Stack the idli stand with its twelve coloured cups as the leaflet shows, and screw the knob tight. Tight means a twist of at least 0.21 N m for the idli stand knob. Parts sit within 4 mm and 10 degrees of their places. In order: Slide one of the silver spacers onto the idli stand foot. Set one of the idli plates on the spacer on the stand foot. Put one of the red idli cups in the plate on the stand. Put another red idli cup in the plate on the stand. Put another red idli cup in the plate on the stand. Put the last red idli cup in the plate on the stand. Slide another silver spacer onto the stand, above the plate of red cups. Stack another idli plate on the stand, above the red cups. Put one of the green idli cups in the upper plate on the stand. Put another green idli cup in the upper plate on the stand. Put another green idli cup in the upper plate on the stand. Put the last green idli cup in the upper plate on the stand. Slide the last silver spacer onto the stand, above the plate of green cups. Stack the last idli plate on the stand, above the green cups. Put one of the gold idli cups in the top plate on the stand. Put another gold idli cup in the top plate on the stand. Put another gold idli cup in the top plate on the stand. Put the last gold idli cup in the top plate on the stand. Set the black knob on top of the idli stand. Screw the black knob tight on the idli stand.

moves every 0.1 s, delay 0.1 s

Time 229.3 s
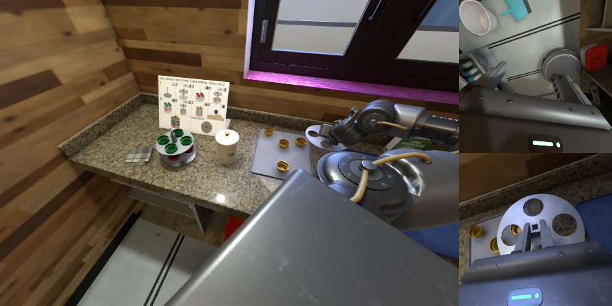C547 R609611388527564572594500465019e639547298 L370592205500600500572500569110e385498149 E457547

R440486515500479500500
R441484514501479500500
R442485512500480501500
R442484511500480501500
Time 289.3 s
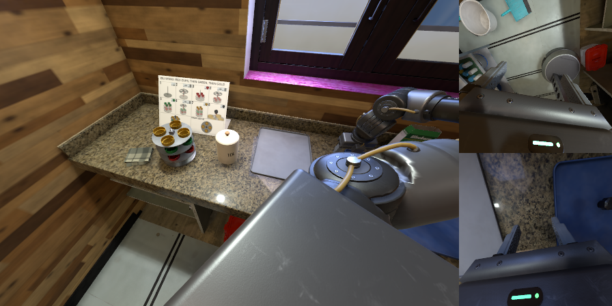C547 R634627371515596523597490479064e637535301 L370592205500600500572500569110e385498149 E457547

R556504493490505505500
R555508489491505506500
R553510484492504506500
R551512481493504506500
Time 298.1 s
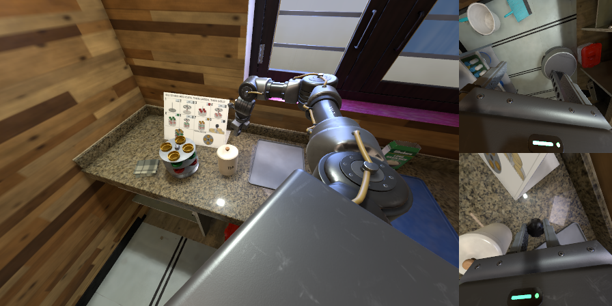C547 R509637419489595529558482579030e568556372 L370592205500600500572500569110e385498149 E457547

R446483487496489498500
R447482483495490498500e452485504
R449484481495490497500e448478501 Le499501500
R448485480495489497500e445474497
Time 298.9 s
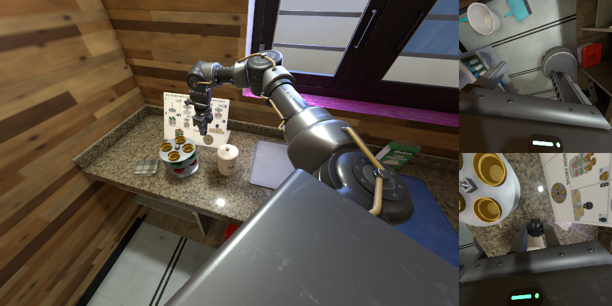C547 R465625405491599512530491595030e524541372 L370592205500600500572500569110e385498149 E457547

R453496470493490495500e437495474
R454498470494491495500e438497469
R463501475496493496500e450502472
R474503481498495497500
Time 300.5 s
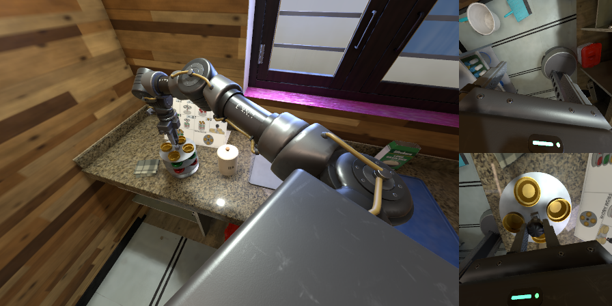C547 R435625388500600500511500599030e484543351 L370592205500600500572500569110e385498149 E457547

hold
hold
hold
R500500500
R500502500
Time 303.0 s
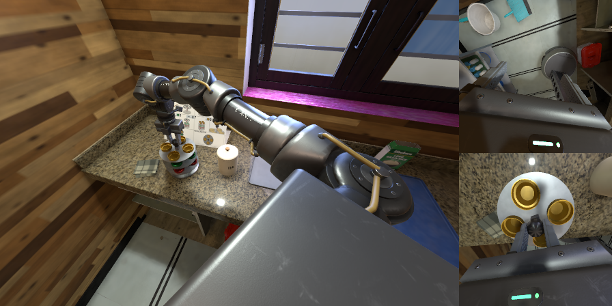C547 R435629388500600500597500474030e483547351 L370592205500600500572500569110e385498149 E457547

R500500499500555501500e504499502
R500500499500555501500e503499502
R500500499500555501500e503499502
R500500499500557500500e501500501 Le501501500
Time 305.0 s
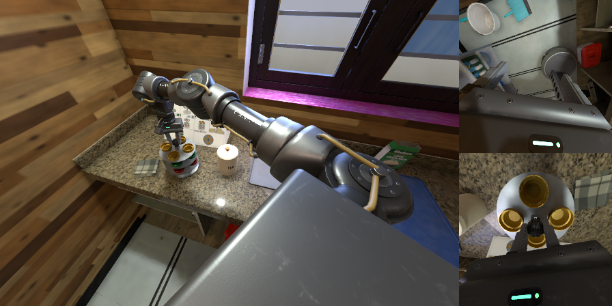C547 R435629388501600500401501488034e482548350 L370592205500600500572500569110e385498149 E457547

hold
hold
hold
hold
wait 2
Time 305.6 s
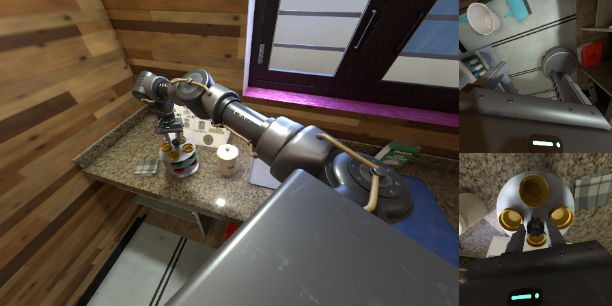C547 R435629388501600500401501487043e482548350 L370592205500600500572500569110e385498149 E457547

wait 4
R501500500500487500500
R501500500500473500500
R501499500500459500500
R500499500500450500500
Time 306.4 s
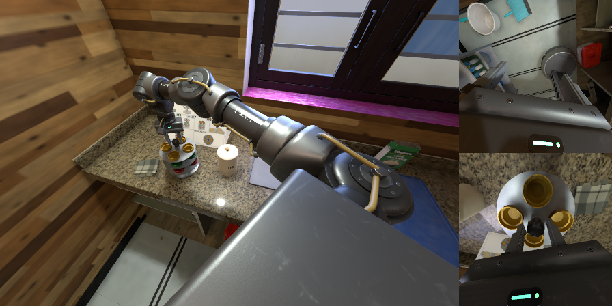C547 R435629388501600500405501470043e483547351 L370592205500600500572500569110e385498149 E457547

R500500500500445500500
R500500499500445500500
R501500499500445500500e505493504
R501499500500445500500
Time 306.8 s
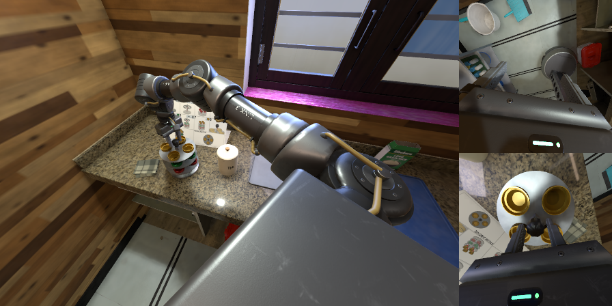C547 R435629388500600501451501413043e485543352 L370592205500600500572500569110e385498149 E457547

R500500500500445500500e501500501
R500500499500445500500e501501501
R500500499500445500500e501501501
R500499500500444500500e500499500
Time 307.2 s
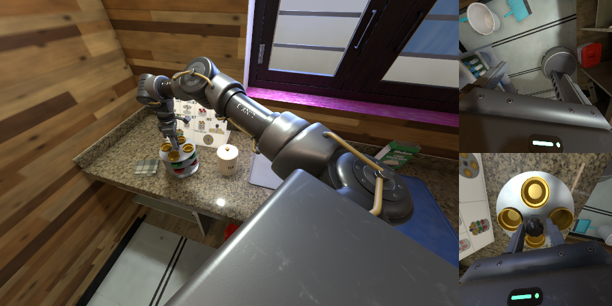C547 R435629388500600501526501404043e486542353 L370592205500600500572500569110e385498149 E457547

R501500500500445500500e501500501
R501500500500445500500e500502500
R500499500500444500500
R500500500500445500500e499499499
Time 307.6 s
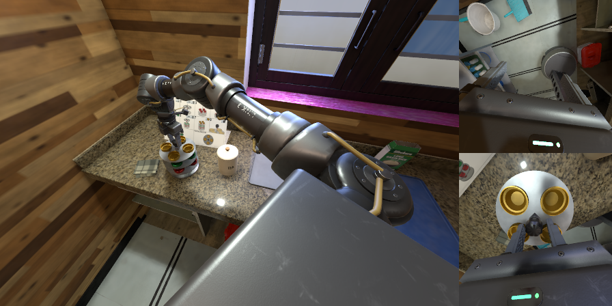C547 R435629388499600500587501451043e486542353 L370592205500600500572500569110e385498149 E457547

R500500500500445500500e499502500
R500500499500444500500e499503500
R500500500500444500500e499500500
R500500500500445500500e499500500
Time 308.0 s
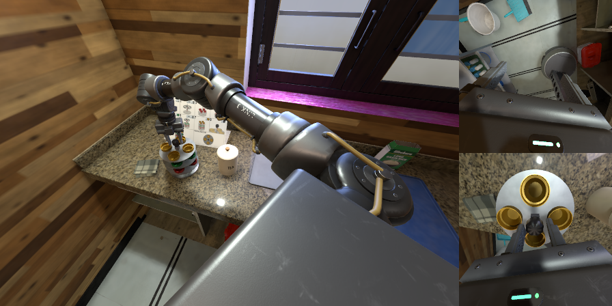C547 R435629388499600499596501528043e486542353 L370592205500600500572500569110e385498149 E457547

R501500500500445500500e500500501
R501500500500445500500e500501501
R501500500500444500500e500499500
R500500500500445500500e499501500
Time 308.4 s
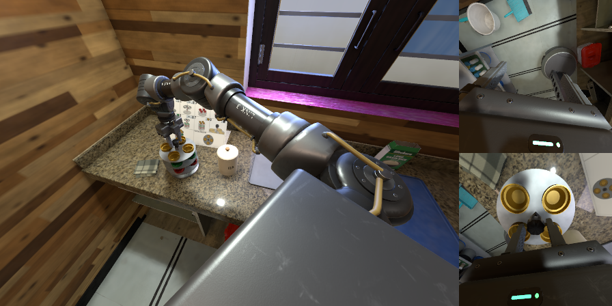C547 R435629387500600499548501588043e485542353 L370592205500600500572500569110e385498149 E457547

R500499500500445500500e499501500
R501500500500446500500
R500499500500450500500e500497500
R501499500500459500500
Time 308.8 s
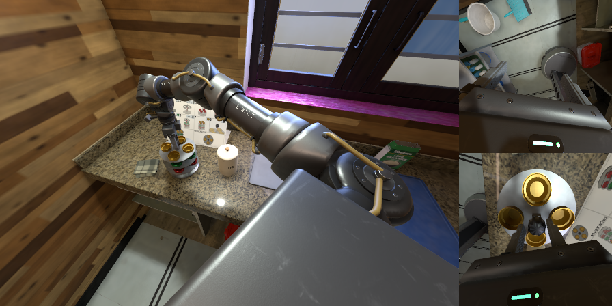C547 R435629387500600499472501596043e485542352 L370592205500600500572500569110e385498149 E457547

R501500499500476500500e501501501
R501500500500491500500
hold
hold
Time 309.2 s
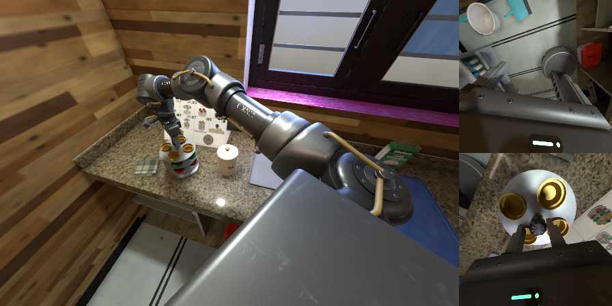C547 R436628387501600500438500578043e486542353 L370592205500600500572500569110e385498149 E457547

hold
R500500500500500500460
R500500500500500500460
R500500500500500500460
R500500499500500500464
hold
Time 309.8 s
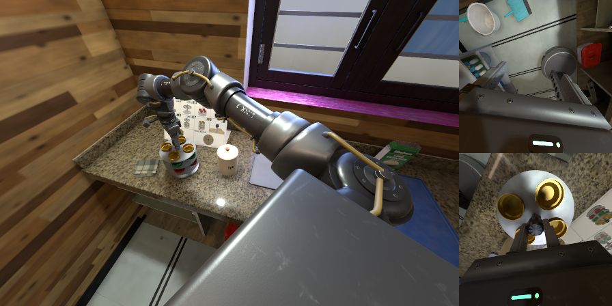C547 R435628388500600500438500579030e485542352 L370592205500600500572500569110e385498149 E457547

hold
hold
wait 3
R501500498500513500500
R501500497500527500500
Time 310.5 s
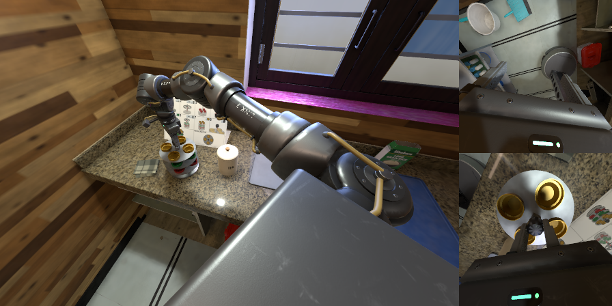C547 R435628387500600500438500579030e486542352 L370592205500600500572500569110e385498149 E457547

R501500497500541500500
R501500496500550500500
R501501496500555500500
R501501496500556500500e501504501
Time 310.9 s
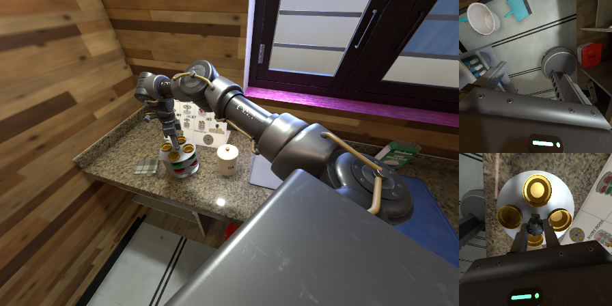C547 R435628387500600500485500599030e485544352 L370592205500600500572500569110e385498149 E457547

R500501496500556500500e501501500
R500501496500555500500e502499501
R499501496500556500500e501499502
R499501496500555500500e500502500
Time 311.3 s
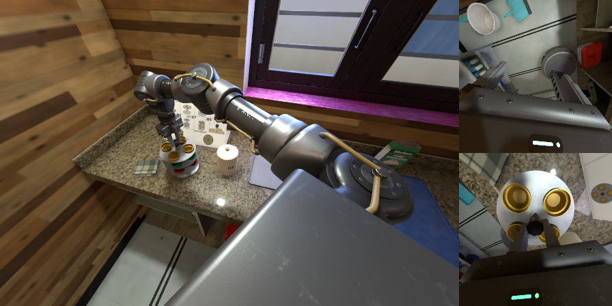C547 R435628387500600500559500580030e485546352 L370592205500600500572500569110e385498149 E457547

R499501496500555500500e500502500
R499501497500556500500e500500500
R498501497500555500500
R498501497500555500500e498502499
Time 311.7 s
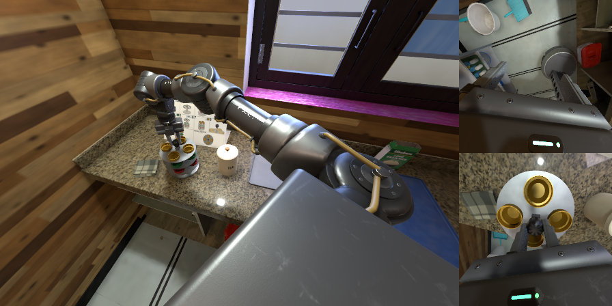C547 R435629387500600500599500515030e485546352 L370592205500600500572500569110e385498149 E457547

R498501497500556500500e498501499
R497501497500555500500e498499499
R497501497500555500500e498499499
R497501497500555500500
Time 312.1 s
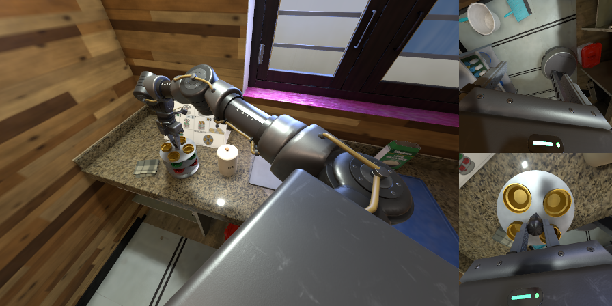C547 R435629387500600500581500441030e484546352 L369592205500600500572500569110e385498149 E457547

R497501498500555500500e497501499
R497501498500556501500
R497502498500556501500e500502499
R497502499500555500500e497500499
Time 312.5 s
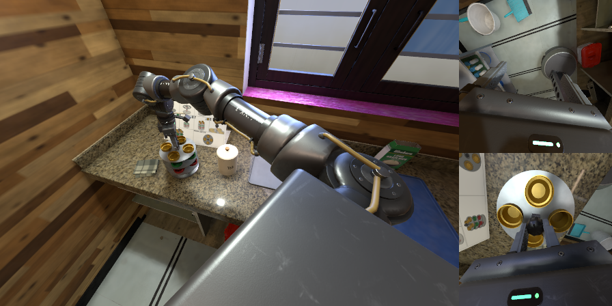C547 R435628387500600501517501401030e483546351 L369591205500600500572500569110e385498149 E457547

R497502499500556500500e499498500
R498502499500556500500
R498502499500556500500e499501500
R498502499501554500500
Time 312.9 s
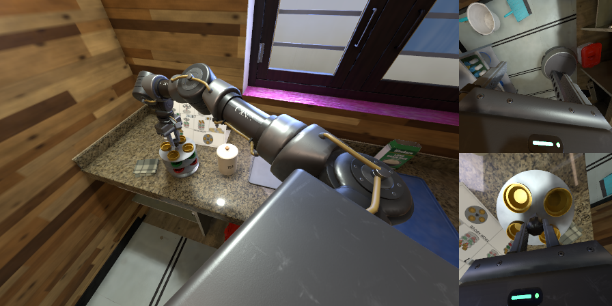C547 R435627388500600500442500418030e483546351 L369590205500600500572500569110e386497149 E457547

R498502499501549500500
R499502499500541500500e497507498
R499502499500525500500
hold
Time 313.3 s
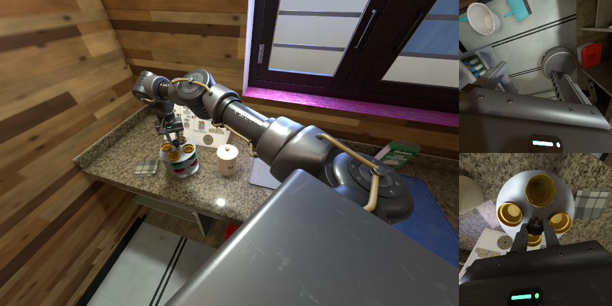C547 R435629388501600500404501473030e482548351 L369592205500600500572500569110e385498149 E457547

hold
hold
R498502499500500500515
R498502499500500500513
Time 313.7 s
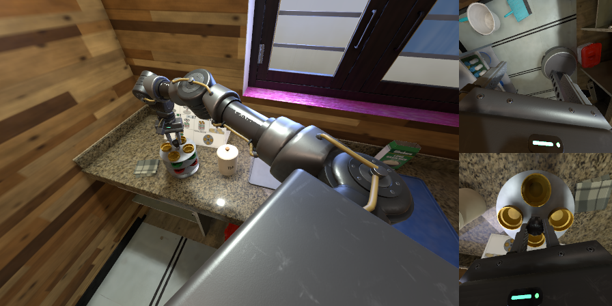C547 R435629388501600500402501481030e482548351 L369592205500600500572500569110e385498149 E457547

hold
hold
hold
R501499500
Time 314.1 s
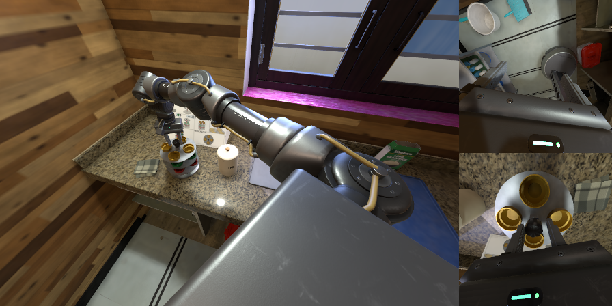C547 R435629387501600500402501481043e483549350 L370592205500600500572500569110e386498149 E457547

hold
hold
hold
R500500500500486500500
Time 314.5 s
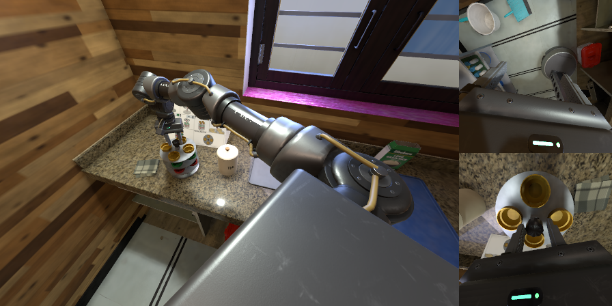C547 R435629387501600500402501481043e482549350 L370592205500600500572500569110e385498149 E457547

R500500500500471500500
R501500501500457500500
R501499500500448500500
R501499500500443500500
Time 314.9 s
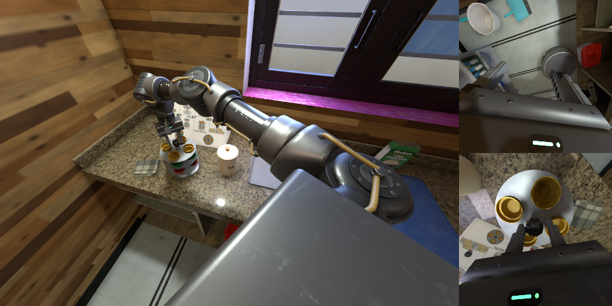C547 R435629388501600501420501440043e483547351 L370592205500600500572500569110e385498149 E457547

R500500500500442500500
R500500500500442500500
R500500499500442500500e502496501
R501499499500443500500e502499501
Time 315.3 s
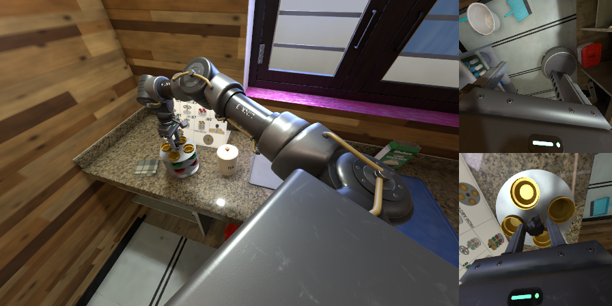C547 R435629388500600501490501400043e485542352 L370592205500600500572500569110e385498149 E457547

R501500499500443500500e501502500
R500499500500442500500e500500500
R500500500500442500500e499502499
R500500500500442500500
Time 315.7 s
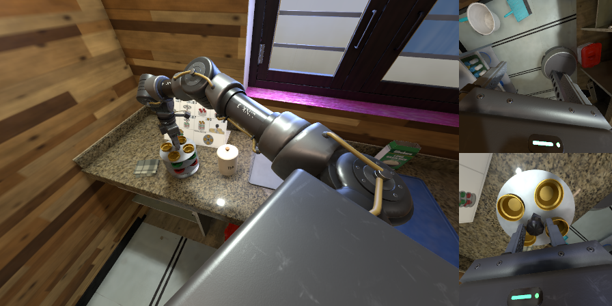C547 R435629387500600500566501425043e486542353 L370592205500600500572500569110e385498149 E457547

R501500500500442500500e500500499
R501499500500442500500e500502500
R501500499500443500500
R500500499500442500500e500498500
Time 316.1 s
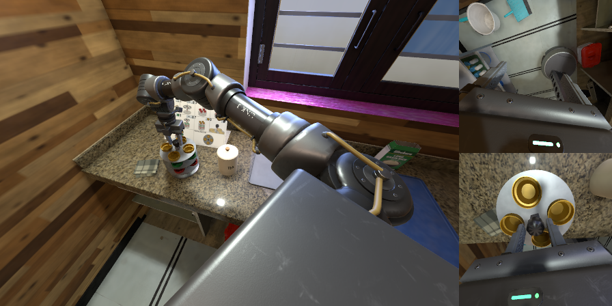C547 R435629387500600500600500498043e486543353 L370592205500600500572500569110e385498149 E457547

R501500499500442500500e499501498
R500500499500442500500e499502499
R501499500500442500500e500498499
R501499500500442500500e500498499
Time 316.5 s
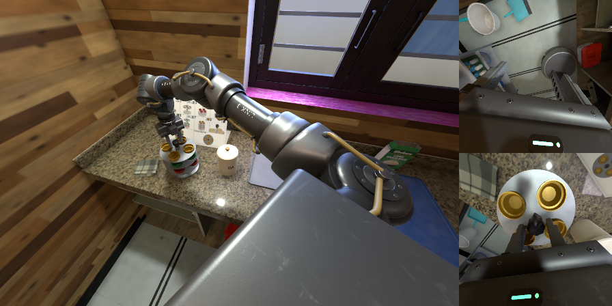C547 R435629387500600500569500572043e486542353 L370592205500600500572500569110e385498149 E457547

R501500500500442500500e500501500
R500500499500442500500e500503501
R501500500500442500500
R500500500500442500500e501499501
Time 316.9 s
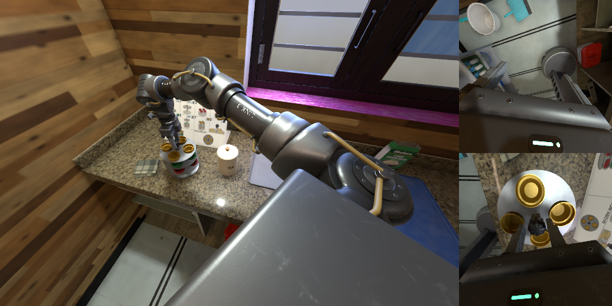C547 R435629387500600500494500600043e486542353 L370592205500600500572500569110e385498149 E457547

R501499500500443500500
R500500500499449500500e500498500
R501500501500458500500
R500500500500475500500
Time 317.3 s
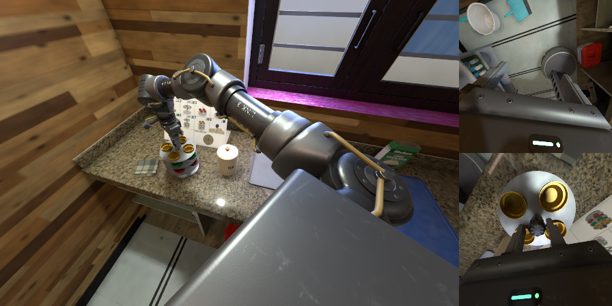C547 R436629387500600500427500568043e486540353 L370592205500600500572500569110e385498149 E457547

R500499500
hold
R500500500500500500500
hold
R500500500500500500460
R500500500500500500460
